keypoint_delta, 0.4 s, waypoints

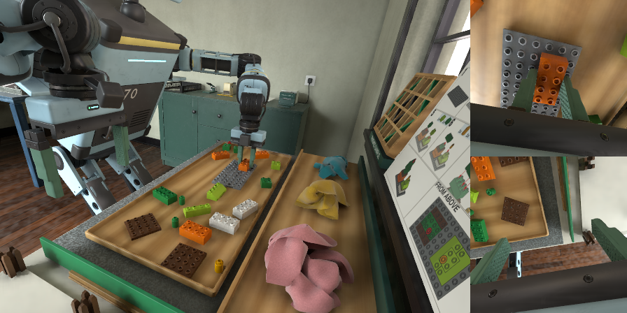R -216 184 335, 0 100 0, -37 0 -93, 110. L 62 340 752, 0 100 -1, 94 0 -35, 31. Base. Camera 373, 3 39 92, 100 -7 0

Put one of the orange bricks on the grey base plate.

R500500500 L498504503472500512529500489 B500500500
